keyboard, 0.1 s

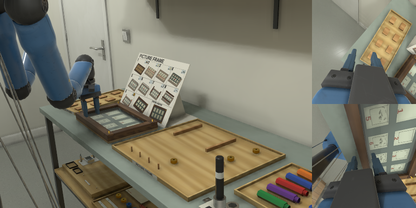R -315 541 1558, 3 100 -2, 85 -1 53, 44. L -541 436 1906, 25 82 51, 90 0 -44, 46. Base. Camera 1470, -2 31 95, 100 5 0

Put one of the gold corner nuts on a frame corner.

R> d15 s11 x7
